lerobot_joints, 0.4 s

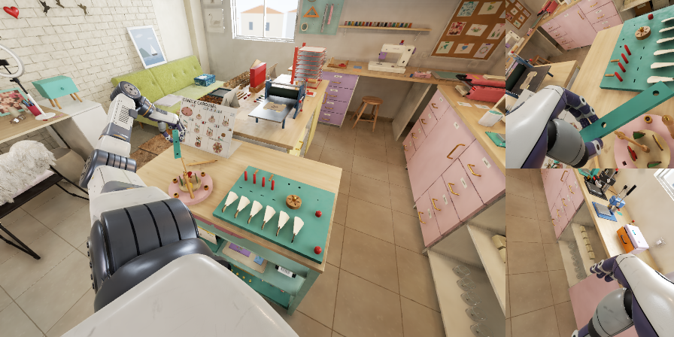R joints 102 40 -82 118 -112 102 -90, 515 -137 423, 0 0 -100, 96 -29 0, 96, tips 15 -12 123, 21 106 124, 4 106 125, -13 107 122, -28 104 102. L joints -24 70 68 50 86 -98 -73, 269 782 292, 4 -1 -100, -94 33 -4, 19, tips 15 -30 124, 24 -64 125, 6 -64 125, -10 -42 56, -22 -41 51. Torso joints 820. Head 51 42. Camera 103 65 718, 47 58 -67, 77 -63 0
{"right_j1.pos": 102.0, "right_j2.pos": 39.8, "right_j3.pos": -82.0, "right_j4.pos": 118.2, "right_j5.pos": -112.0, "right_j6.pos": 101.8, "right_j7.pos": -89.7, "right_grip.pos": 100, "right_thumb_x.pos": 15.0, "right_thumb_y.pos": -11.9, "right_thumb_z.pos": 123.1, "right_index_x.pos": 21.1, "right_index_y.pos": 105.6, "right_index_z.pos": 124.2, "right_middle_x.pos": 4.0, "right_middle_y.pos": 106.2, "right_middle_z.pos": 125.3, "right_ring_x.pos": -12.5, "right_ring_y.pos": 106.7, "right_ring_z.pos": 121.6, "right_little_x.pos": -28.1, "right_little_y.pos": 104.4, "right_little_z.pos": 102.2, "left_j1.pos": -23.5, "left_j2.pos": 69.6, "left_j3.pos": 67.7, "left_j4.pos": 49.7, "left_j5.pos": 86.0, "left_j6.pos": -97.5, "left_j7.pos": -73.3, "left_grip.pos": 20, "left_thumb_x.pos": 15.5, "left_thumb_y.pos": -29.8, "left_thumb_z.pos": 123.7, "left_index_x.pos": 23.7, "left_index_y.pos": -63.8, "left_index_z.pos": 125.1, "left_middle_x.pos": 6.4, "left_middle_y.pos": -64.2, "left_middle_z.pos": 124.7, "left_ring_x.pos": -9.9, "left_ring_y.pos": -42.2, "left_ring_z.pos": 56.0, "left_little_x.pos": -21.9, "left_little_y.pos": -41.5, "left_little_z.pos": 50.7, "t1.pos": 820.2, "pan.pos": 50.8, "tilt.pos": 42.0}

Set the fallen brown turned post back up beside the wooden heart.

{"right_j1.pos": 102.0, "right_j2.pos": 39.8, "right_j3.pos": -82.0, "right_j4.pos": 118.1, "right_j5.pos": -112.0, "right_j6.pos": 101.8, "right_j7.pos": -89.7, "right_grip.pos": 100, "right_thumb_x.pos": 14.9, "right_thumb_y.pos": -11.9, "right_thumb_z.pos": 123.1, "right_index_x.pos": 21.1, "right_index_y.pos": 105.6, "right_index_z.pos": 124.3, "right_middle_x.pos": 3.9, "right_middle_y.pos": 106.2, "right_middle_z.pos": 125.3, "right_ring_x.pos": -12.6, "right_ring_y.pos": 106.7, "right_ring_z.pos": 121.6, "right_little_x.pos": -28.2, "right_little_y.pos": 104.3, "right_little_z.pos": 102.2, "left_j1.pos": -22.6, "left_j2.pos": 70.0, "left_j3.pos": 64.6, "left_j4.pos": 47.4, "left_j5.pos": 86.3, "left_j6.pos": -96.6, "left_j7.pos": -74.5, "left_grip.pos": 5, "left_thumb_x.pos": 16.1, "left_thumb_y.pos": -42.5, "left_thumb_z.pos": 120.3, "left_index_x.pos": 22.7, "left_index_y.pos": -56.8, "left_index_z.pos": 123.0, "left_middle_x.pos": 6.0, "left_middle_y.pos": -58.3, "left_middle_z.pos": 122.5, "left_ring_x.pos": -10.0, "left_ring_y.pos": -42.4, "left_ring_z.pos": 55.8, "left_little_x.pos": -21.3, "left_little_y.pos": -41.0, "left_little_z.pos": 51.6, "t1.pos": 820.2, "pan.pos": 50.7, "tilt.pos": 42.0}
